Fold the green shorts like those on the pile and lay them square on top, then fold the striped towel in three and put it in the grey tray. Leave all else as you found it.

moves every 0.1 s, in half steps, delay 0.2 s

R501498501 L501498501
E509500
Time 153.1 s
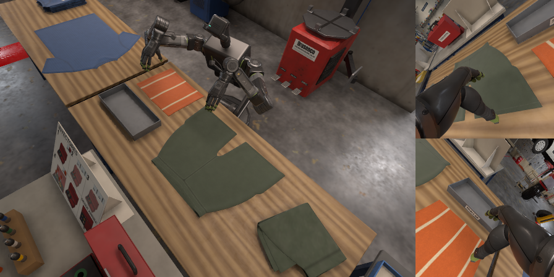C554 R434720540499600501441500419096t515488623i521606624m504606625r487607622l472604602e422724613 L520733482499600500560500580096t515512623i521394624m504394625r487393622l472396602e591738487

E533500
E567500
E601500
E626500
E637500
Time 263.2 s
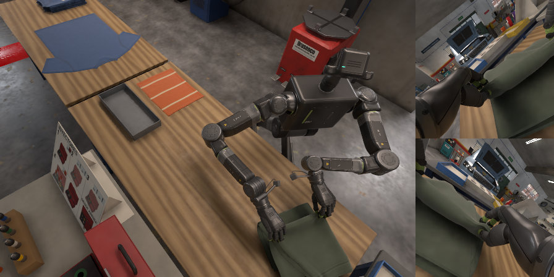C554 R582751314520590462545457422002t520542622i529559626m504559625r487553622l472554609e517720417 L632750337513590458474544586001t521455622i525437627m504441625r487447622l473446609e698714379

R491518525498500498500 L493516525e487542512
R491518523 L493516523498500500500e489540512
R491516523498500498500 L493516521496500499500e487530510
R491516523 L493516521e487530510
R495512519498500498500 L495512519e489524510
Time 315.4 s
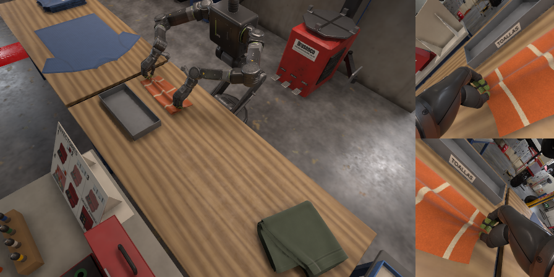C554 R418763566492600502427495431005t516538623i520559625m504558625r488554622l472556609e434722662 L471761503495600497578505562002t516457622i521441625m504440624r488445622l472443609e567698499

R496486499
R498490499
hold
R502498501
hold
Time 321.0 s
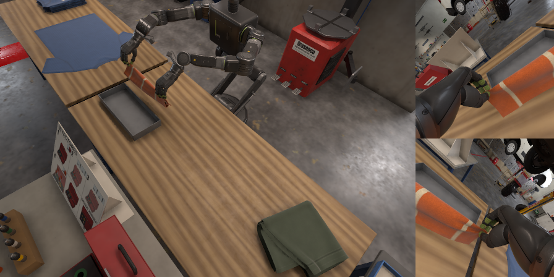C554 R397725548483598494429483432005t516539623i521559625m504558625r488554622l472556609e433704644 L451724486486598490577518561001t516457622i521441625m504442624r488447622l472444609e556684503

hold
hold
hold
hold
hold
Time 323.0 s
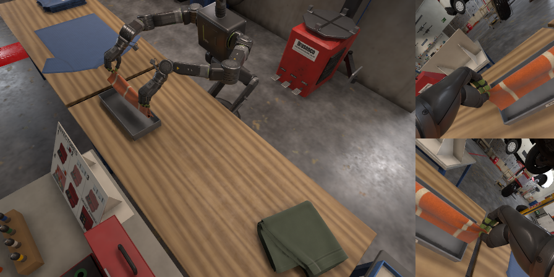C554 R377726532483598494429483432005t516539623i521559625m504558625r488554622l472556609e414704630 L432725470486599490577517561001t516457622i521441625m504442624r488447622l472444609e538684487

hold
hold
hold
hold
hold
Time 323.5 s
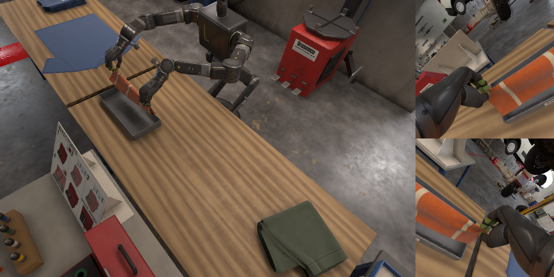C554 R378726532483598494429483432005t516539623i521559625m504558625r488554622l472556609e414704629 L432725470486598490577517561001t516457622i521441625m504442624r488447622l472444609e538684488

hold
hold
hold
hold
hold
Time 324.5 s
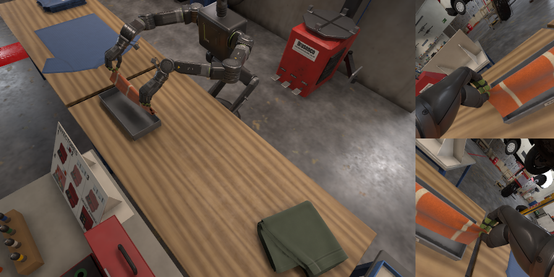C554 R378725533483598494429483432005t516539623i521559625m504558625r488554622l472556609e414704629 L433724471486598490577518561001t516457622i521441625m504442624r488447622l472444609e538684488

hold
R494498495 L494498495
R486498488499500502500 L486498488499500502500
R483498483497500503500 L482500484497500503500
R483500483 L481502482
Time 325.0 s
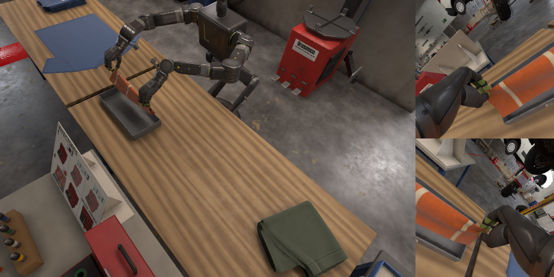C554 R377726531483598493429483432005t516539623i521559625m504558625r488554622l472556609e415704628 L431724469485598489577518561001t516457622i521441625m504442624r488447622l472444609e536684488

R483500483497500503500 L481502482496500502500
R481500482497500503500 L481502482
R481502482497500503500 L480502483497500503500
R480506483497500503500 L477504483497500503500
R480506483497500503500 L480506483497500503500
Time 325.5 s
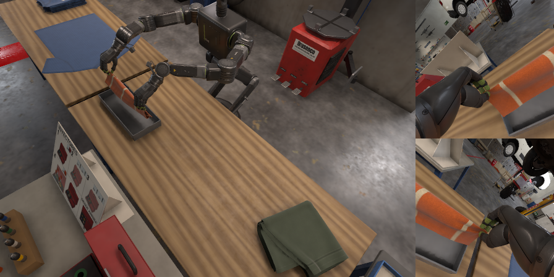C554 R371726526481598492429480432005t516539623i521559625m504558625r488554622l472556609e416704623 L426726464484598487577521560001t516457622i521441625m504442624r488447622l472444609e531686490

R482508484497500503500 L480508483496500502500
R483508486497500503500 L483512483496500502500
R485514484497500503500 L483516483497500503500
R485518487497500503500 L485518484496500505500
R488522487497500503500 L485520487
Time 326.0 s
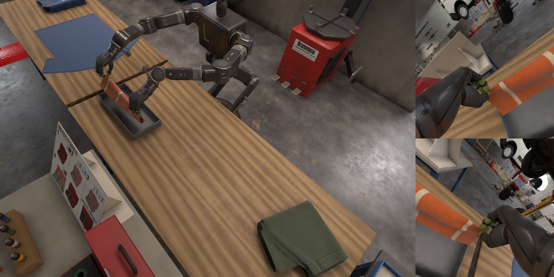C554 R366729522479597490430478433005t516539623i521559625m504558625r488554622l472556609e418705618 L420729460482597485577523560001t516457622i521441625m504442624r488447622l472444609e526689492

R486524488497500503500 L486524488497500503500
R486524486497500503500 L488524490
R488524487497500503500 L488522490497500503500e482510511
R491522489497500503500 L489520491
R491522492 L492518491
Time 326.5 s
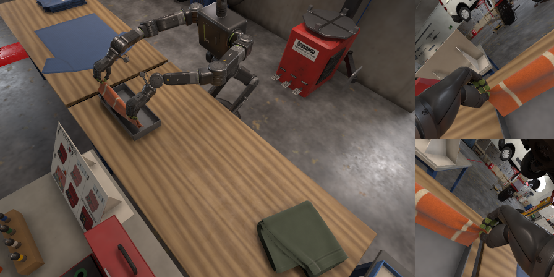C554 R362736517477597488430475433005t516539623i521559625m504558625r488554622l472556609e421707613 L416736456480597483576526559001t516457622i521441625m504442624r488447622l472444609e522693494

R492520494499500502500 L492522494499500502500
R494518495499500502500 L492518494497500503500
R497516495 L495516493
R497510497499500502500 L497508497
hold
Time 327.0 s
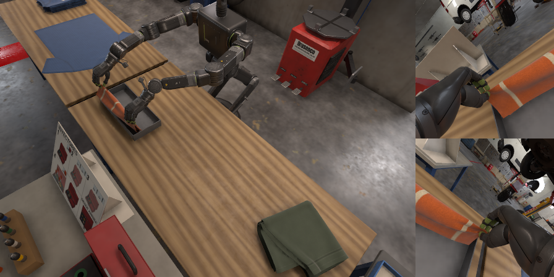C554 R360742515475596488431474433005t516539623i521559625m504558625r488554622l472556609e423709610 L413741453478596482576528559001t516457622i521441625m504442624r488447622l472444609e519696496

R502496504
hold
L503498503
hold
hold
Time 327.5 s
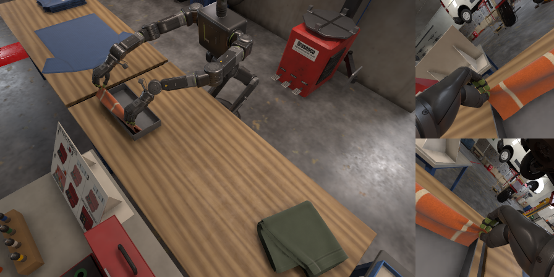C554 R359743515475596487431473433005t516539623i521559625m504558625r488554622l472556609e423709610 L413742453478596482576528559001t516457622i521441625m504442624r488447622l472444609e518697496

hold
R495496496 L497496497
R491496492 L491496492
R491496489 L489496491
R492498494 L492498494
R497498497 L497498497
R500500503 L500502503
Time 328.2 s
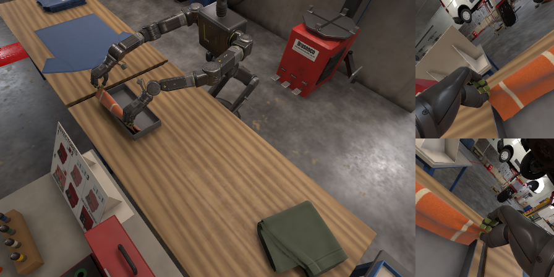C554 R357743513475596487431473433005t516539623i521559625m504558625r488554622l472556609e426707605 L411742451478596482576528559001t516457622i521441625m504442624r488447622l472444609e515698499

R503504505 L503504505
R506510508 L506508505
R509510511499500502500 L509508508
R514510514 L512508513497500500500
R519506518500498503500 L520506520
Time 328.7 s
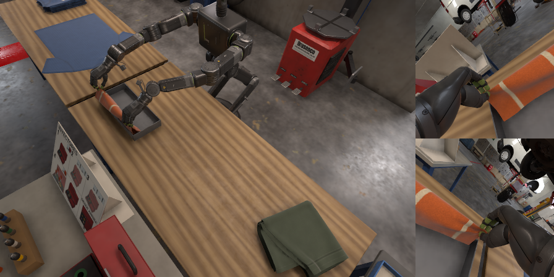C554 R357744513475596487431473433005t516539623i521559625m504558625r488554622l472556609e425709606 L411744451478596482576528559001t516457622i521441625m504442624r488447622l472444609e515699499

R523504522e482512537 L524504521494502500500
R525504524502498504500 L526504522
R524504521502498504500 L523506522494502498500
R526506519503496505500 L523506522495502496500
R524506521503496505500 L523506522494504495500e519490490
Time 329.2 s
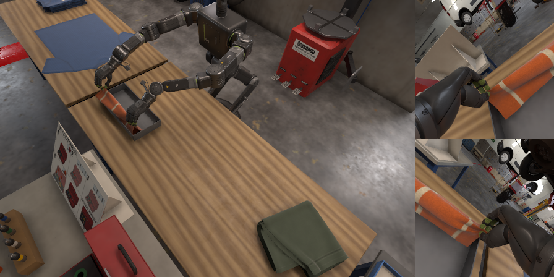C554 R362746518472595487433471432005t516539623i521559625m504558625r488554622l472556609e420713616 L416746456478595479576530557001t516457622i521441625m504442624r488447622l472444609e523698493

R524506521503496505500 L523506522493504496500
R523506519505496504500 L522508521493504496500
R523510519506496505500 L521512518494504495500
R523512517506496505500 L521514518494504492500
R521514518506496505500 L520516520492506491500
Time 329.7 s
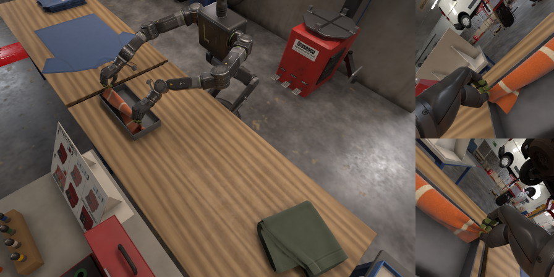C554 R368749522468594490436471429005t516539623i521559625m504558625r488554622l472556609e418716623 L421748460481594473579531553001t516457622i521441625m504442624r488447622l472444609e528697490

R520514517507494504500 L520514520494506492500
R520516517507494504500 L519514518494504492500
R518516516507496504500 L517514517494504492500
R520516514506496505500 L517516517492504494500
R518516513506496505500e498502509 L517516514492504494500
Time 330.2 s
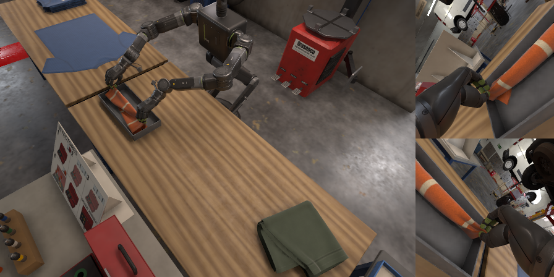C554 R373753526465593494441472424005t516539623i521559625m504558625r488554622l472556609e417718628 L426752465486594468583528548001t516457622i521441625m504442624r488447622l472444609e531698489

R517516511506496505500 L515516513495504493500
R514512509505498504500 L512514510495504493500
R512514508506498502500 L511512509494502495500
R509512508504498501500 L508510509495502496500
R508510506503498503500 L506508508497502497500
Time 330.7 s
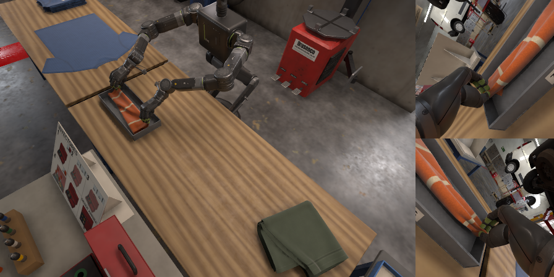C554 R376757529461592497444474421005t517539623i521559625m504558625r488554622l472556609e417719630 L430757468490593464586526543001t516457622i521441625m504442624r488447622l472444609e532699489

R506506505503498503500 L505506507497502497500
R503502503
hold
R502498501 L502498501
hold
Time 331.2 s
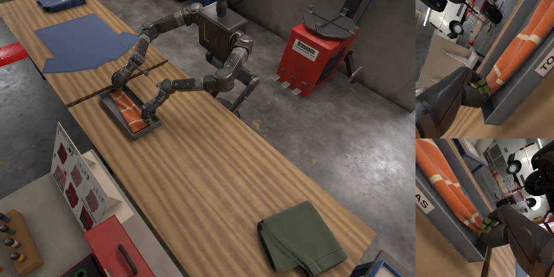C554 R377760530460592500445476420005t517539623i521559625m504558625r488554622l472556609e417720630 L431759469492592461587525541001t516457622i521441625m504442624r488447622l472444609e532699489

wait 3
R496490499497502497500 L500490497503498503500
R493482496494504495500 L495482493509496505500
R491476495494506492500 L492476491510494506500
R491476495492508491500 L492476491512492508500e496488502
R490476494492508491500 L494474492514492509500
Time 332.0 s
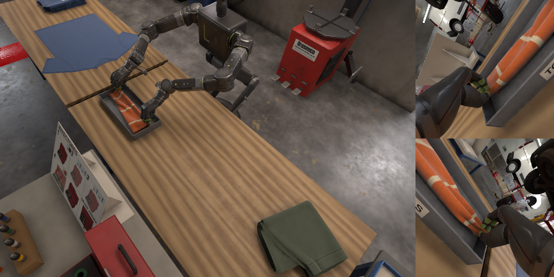C554 R376757529463593498442475422005t517539623i521559625m504558625r488554622l472556609e417719630 L429757468490593466586525545001t516457622i521441625m504442624r488447622l472444609e532699489

R490476494492508491500 L493472489514492509500
R490474494493508489500 L493472489514492509500
R490476494493506489500 L494476492512494508500
R490476494493506489500 L494476492513494506500
R493478496493506489500 L495478493513494506500
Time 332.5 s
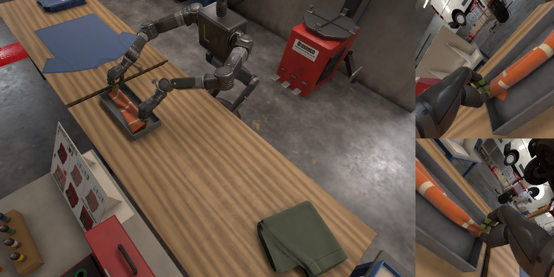C554 R373752527471596494435476428005t516539623i521559625m504558625r488554622l472556609e417717627 L427751465485596476580525554001t516457622i521441625m504442624r488447622l472444609e532697489

R495480496493506489500 L495478493513494506500
R494482498494506492500 L498482493510494506500
R497488497 L498488496
R499492502498502499500 L500496500502498501500
R502496501
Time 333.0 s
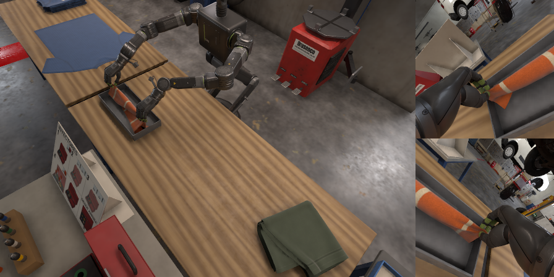C554 R372748525479597490430478432005t516539623i521559625m504558624r488554622l472556609e417716625 L426747463482597485577524560001t516457622i521441625m504442624r488447622l472444609e532696489

hold
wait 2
R500486503 L502484501
R500472503 L503470503501500498500
R502460501501500498500 L503462503
R505462504e496474492 L503464503
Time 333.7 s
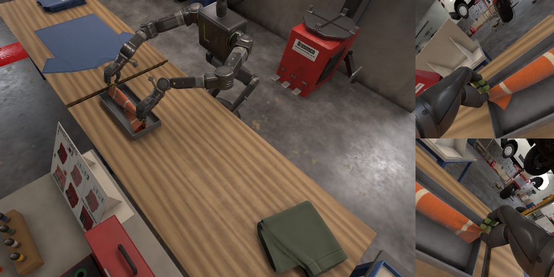C554 R372746525479597490430478433005t516539623i521559625m504558624r488554622l472556609e417714625 L425745463482597485576523560001t516457622i521441625m504442624r488447622l472444609e532695489

R505462504 L503462503
R505460507 L505460504501500498500
R506460505501500498500 L508462506e502476501
R508460506 L509460508
R514460509501500498500 L514458512501500498500
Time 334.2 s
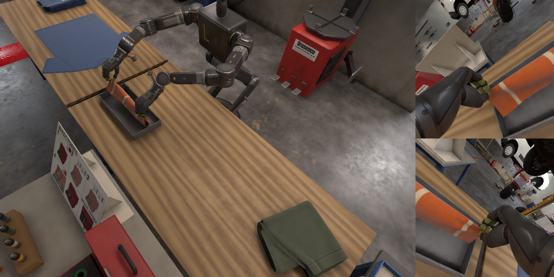C554 R372737526480597491429479432005t516539623i521559625m504558624r488554622l472556609e416709625 L426736464483598486577522560001t516457622i521441625m504442624r488447622l472444609e532690489

R517460514 L515456516
R521462518501500498500 L520460520501500498500
R523466522 L525466524
R526474525501500498500 L526474525501500498500
R528482526 L528480526
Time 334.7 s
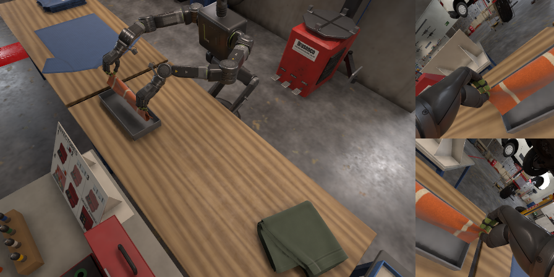C554 R376728529481598492429481432005t516539623i521559625m504558624r488554622l472556609e415705627 L430726467484598487577520561001t516457622i521441625m504442624r488447622l472444609e537685488

R532486530501500498500 L531488529501500498500
R534488534 L534490531501500498500e525486495
R538490535501500498500 L538492532
R538494535503500497500 L540494534501500498500
R537498534e495498525 L538500532503500497500
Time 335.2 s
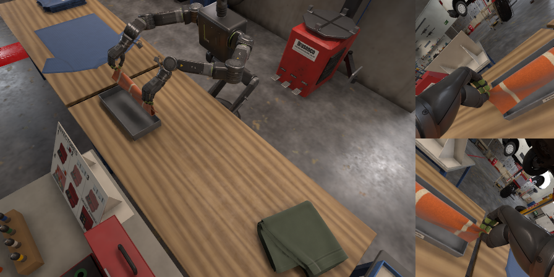C554 R384724536481598493429482432005t516539623i521559625m504558624r488554622l472556609e413705634 L438723474485598488577519561001t516457622i521441625m504442624r488447622l472444609e544682486

R534504531503500497500e495498525 L535504530503500497500
R534512531503500497500 L534514528504500495500
R534520528504500495500 L531522529
R529526527 L529524527503502497500
R527530523503500497500 L529528525503500497500
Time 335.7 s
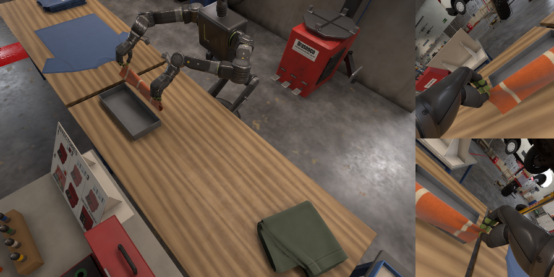C554 R393725544484598494428484432005t516539623i521559625m504558624r488554622l472556609e412707641 L447725482487599490577516561001t516457622i521441625m504442624r488447622l472444609e550683485

R520536520503500497500 L524534521503500497500
R517538514 L520538517
R517540514501500498500 L517540514501500498500e504512498
R518538516501500498500 L517536517501500498500
R520532520503500497500 L520532520503500497500
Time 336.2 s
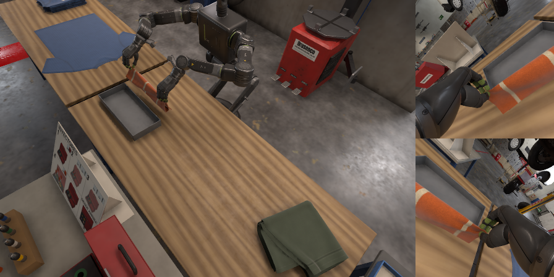C554 R399735549486599496428487432005t516539623i521559625m504558624r488554622l472556609e413712645 L453734487489599491578514561001t516457622i521441625m504442624r488447622l472444609e553686483

R523528522503500497500 L523528522503500497500
R526524525503500497500 L525524524503500497500
R526518525504500495500 L526518525503500497500
R529512525 L529512525504500495500
R530506523503500497500 L529506525
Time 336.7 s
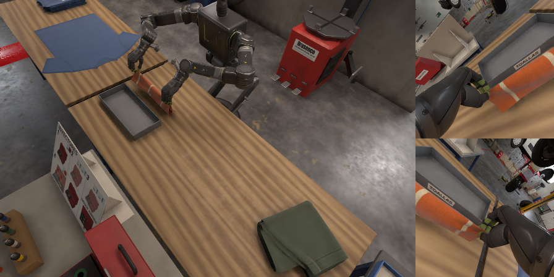C554 R405743554488599498428490432005t516539623i521559625m504558624r488554622l472556609e414715650 L458742492492599493578511562001t516457622i521441625m504442624r488447622l472444609e556689483

R529504525e500496513 L527502523503500497500
R529502525503500497500 L527500523
R526500525 L527500523501500498500e510494501
R525498524 L526500525501500498500
R525498524503500500500 L526500525503500497500
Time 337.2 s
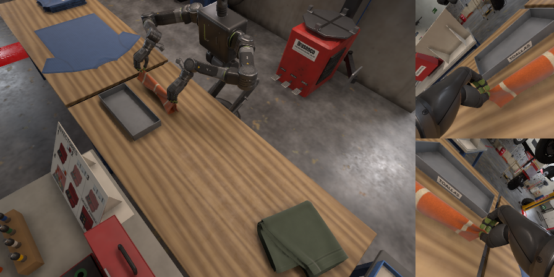C554 R412745560491600500428494431005t516539623i521558625m504558624r488554622l472556609e414715654 L466744498494600495578508562001t516457622i521441625m504442624r488447622l472444609e560689482

R524498521 L523498522
R517500514501500498500 L517498514
hold
L502498501
hold
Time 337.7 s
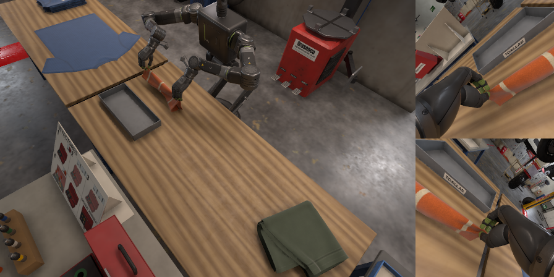C554 R417745565491600501427495431004t516539623i521558625m504558624r488554622l472556609e414716656 L471744503495600496578506562001t516457622i521441625m504442624r488447622l472444609e562689482

hold
hold
hold
hold
hold
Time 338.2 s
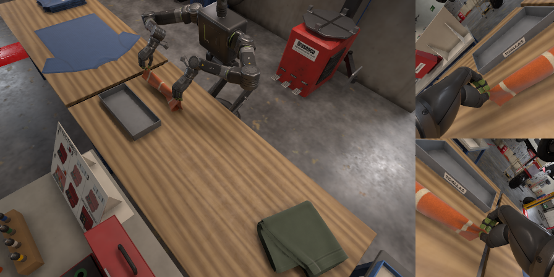C554 R417745565492600502427495431004t516539623i521558625m504558624r488554622l472556609e414716656 L471744503495600497578506562001t516457622i521441625m504442624r488447622l472444609e562689482

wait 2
R498504499 L497500497
R495510496501500498500 L494504495
R492514494 L491508492501500498500
R492512494501500498500 L489510491
R492514494501500498500 L488510490503500497500
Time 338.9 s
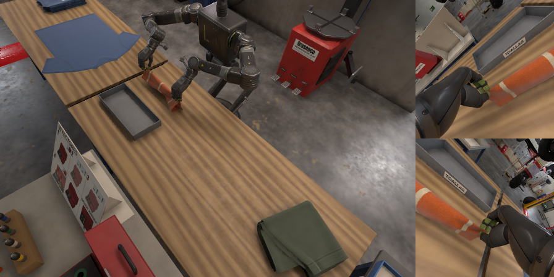C554 R416747564493600502427496431004t516539623i521558625m504558624r488554622l472556609e414717655 L470745502496600497578505562001t516457622i521441625m504442624r488447622l472444609e561690482

R491514492501502498500 L486510488
R489514491503502497500 L486510488503500497500
R491516489503500497500 L485514487503500497500
R489518491503500497500 L485516487505500497500
R488518490504500495500 L485516487504500495500
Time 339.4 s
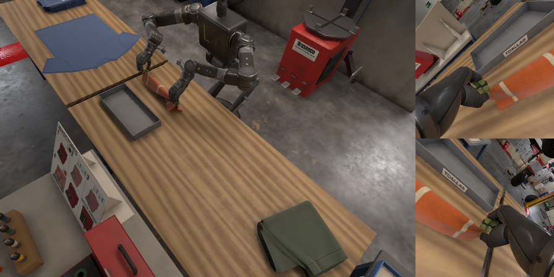C554 R413752561495600504427499432004t516539623i521558625m504558624r488554622l472556609e414718653 L466749498499600499578502562001t516457623i521441625m504442624r488447622l472444609e558691482

R488516490504500495500 L486516488503500497500
R488516490503500497500 L488518490503500497500e482500503
R489516491503500497500 L488520490503500497500
R489516491503500497500 L488518490503500497500
R489518491503500497500 L489520491503500497500
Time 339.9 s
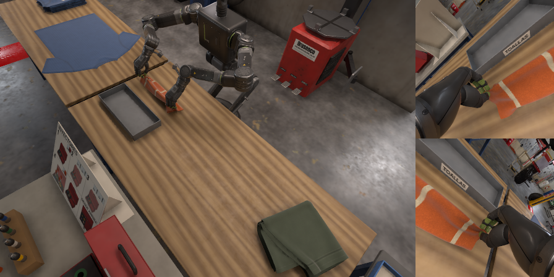C554 R410757559498600508427504432004t516539623i521558625m504558624r488554622l472556609e415720650 L462754495502600503578497562001t516457623i521441625m504442624r488447622l472444609e554692483

R489516491503500497500 L491518489503500497500
R489516491503502497500 L489518491503500497500
R490514494503502497500 L491518492503500497500
R491514492503500497500 L491518492
R492512494 L492516494501500498500
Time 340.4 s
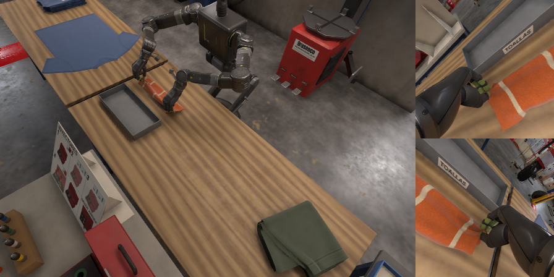C554 R407762556502599510427508433004t516539623i521558625m504558624r488554622l472556609e415721648 L459760493506600505578492562001t516457623i521441625m504442624r488447622l472444609e550694483

R492512494501500498500 L494516495
R494512495 L495512496501500498500
R497508497501500498500 L498508499
hold
hold
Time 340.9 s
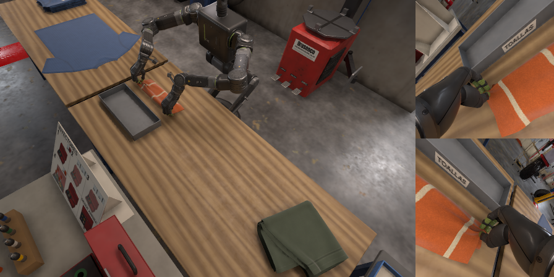C554 R405765555504599512427511432004t516539623i521558625m504558624r488554622l472556609e416722646 L457764491507600507578490562001t516457623i521441625m504442624r488447622l472444609e548696484

hold
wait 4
R505498504e497492500 L503498503501500498500
R509498508501500498500 L506498505
R512498510 L509498508501500498500
R514498512501500498500 L512498510501500498500
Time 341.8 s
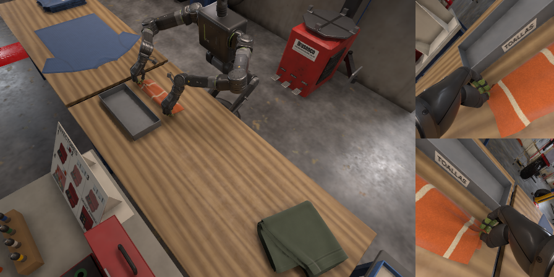C554 R406765555504599512427511432004t516539623i521558625m504558624r488554622l472556609e415721646 L458764491508599507578490562001t516457623i521441625m504442624r488447622l472444609e548696484

R515498513501500498500 L511500512501500498500t501491497
R515500513503500497500 L511502512503500497500
R514500512 L511502509
R511500509 L509500508
R506498505t500506498i500495499m501498500r500501500l500501500 Lt500496498i499506498m500501500r500498500l500499500
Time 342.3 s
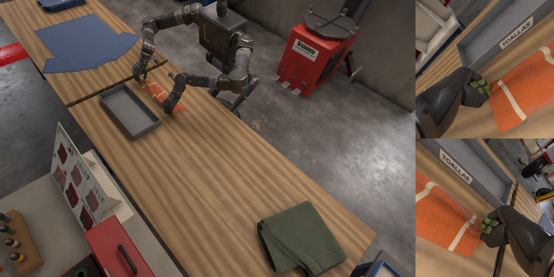C554 R409765558506599514427513433004t516539623i521558625m504558624r488554622l472556609e415722648 L460764494510599509578487561001t516457623i521441625m504442624r488447622l472444609e549697483

R505496504500500503500t500498501i500500499m500502501r500506500l500506500 L503498503499500502500t500504501i500501500m500499501r500495500l500495500
R503496503497500503500t499490502i500506501m500507501r500511500l500508500 L502496501497500503500t499513501i500494500m500494501r500489500l500491500
R503496503497500503500t499493501i500503500m500504500r500507500l500507500 L503496503497502503500t499510502i500498501m500498501r500494500l500494500
Rt499488500i500508500m500508500r500509500l500508500 L500496503497500503500t499513501i500492500m500493500r500491500l500492500
R502498501497500503500t500497500i500502500m500501500r500502500l500503500 L502496501497500503500t500504500i500498500m500498500r500498500l500497500
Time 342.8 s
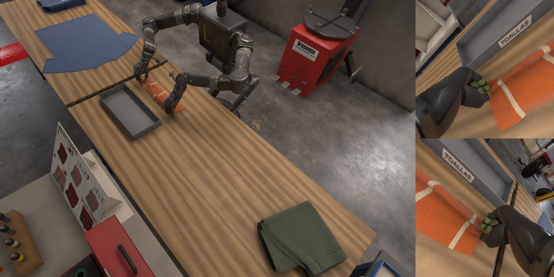C554 R410765558504599513427512433013t515534624i521561625m504562625r488561622l472562609e415722649 L461764494508599508578489562010t515464624i521439625m504439625r488439622l472438609e550697483

R500496500t500494500i500506500m500506500r500506500l500507500 L502496501497500503500t500507500i500493500m500493500r500493500l500493500
R502494501497500503500t500491500i500509500m500509500r500510500l500511500 L504494501497500503500t500510500i500490500m500490500r500490500l500489500
R502484501496500505500i500509500m500510500 L505484504496500505500i500490500m500490500r500490500e506490500
R503476503495500506500 L506472505495500506500e508484499
R503470505494500508500 L506466508494500508500
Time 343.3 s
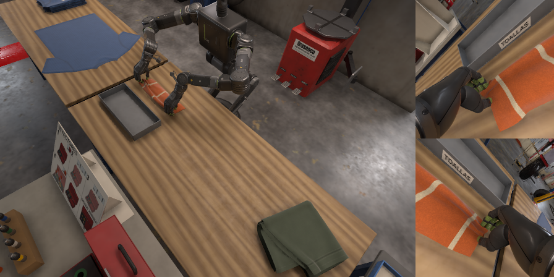C554 R410764558502599511427509432033t515523624i521571625m504571625r488571622l472574610e415722650 L461764494506600506578492562033t515477624i521429626m504429625r488429622l472426610e552696483

R508472509494500508500 L511470509494500508500
R511480509493500505500 L514480512494500508500
R512488510495498503500 L517492514495500506500
R514496512496498505500 L519500518
R517498514 L523502519499500502500
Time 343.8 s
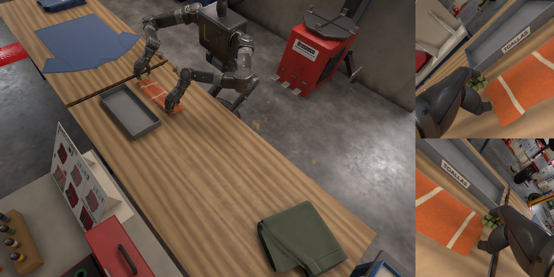C554 R412759559496600505427501432041t514519624i521575625m504575625r488575622l472577609e415721653 L463757496499600500579501562042t514481624i521425625m504425625r488425622l472422609e556694483

R523502517497500503500 L526502522499500502500
R525504516 L529504525499500502500
R525506516499500502500 L528508526499500502500
R524506515499500502500 L526508522499500502500
R517504511 L517506514
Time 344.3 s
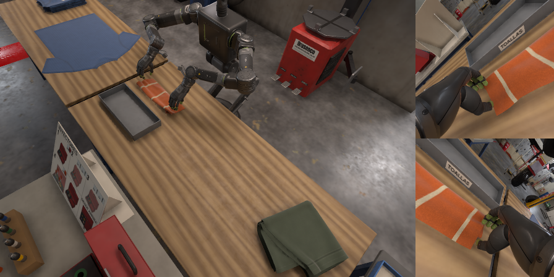C554 R417759563494600503427497431041t514519624i521575625m504575625r488575622l472577609e416722656 L469758501497600498579503562042t514481624i521425625m504425625r488425622l472422609e560696482

hold
hold
hold
hold
R504502501499500502500t501503500i500498500m500497500r500497500l500498500 L502500501497500503500t501497500i500503500m500503500r500503500l500502500
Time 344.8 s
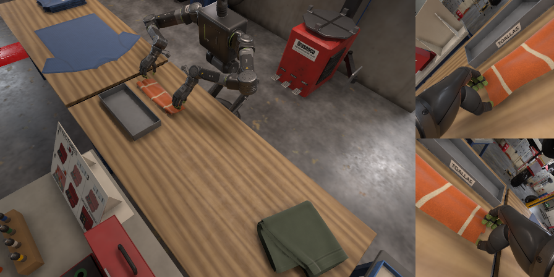C554 R419760565493600503427497432041t514519624i521575625m504575625r488575622l472577609e416723657 L472760504497600498579504562042t514481624i521425625m504425625r488425622l472422609e561697482

R506506500496500505500t501504500m500499500r500494500l500494500 L502506504496500505500t501495500i500502500m500501500r500506500l500506500e501500498
R508512499495500506500t501509499i500496499m500498499 L505512504495500506500t500497500i500502500m500502500r500502500l501501500
R507514501494500508500t500503500i500496500m500496500l500497500 L505512504494500508500t500495500i500505500m500505500r500505500l501504500
R507514501494500508500t500503500i500496500m500491500r500495500l501495500 L506514505494500508500t500496500r500505500l500505500
R507516501492500506500t500504501i500495501m500489501r500495500l501495500 L506514505494500508500t500493500i500507500m500507500r500508500l500507500
